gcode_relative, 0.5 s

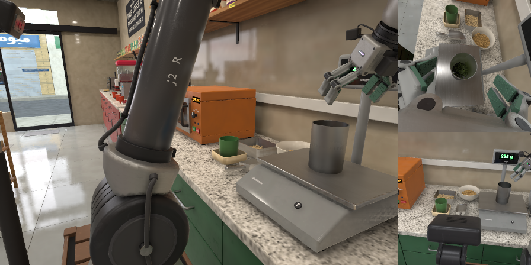R 791 -25 1191, 15 55 -82, 97 -26 0, 112. Camera 215 -398 1255, 41 88 -25, 90 -43 -1

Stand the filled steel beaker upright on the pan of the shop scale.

G91 G1 X-0.4 Y-1.9 Z4.0 A0.0 B0.0 C0.0 S112.0
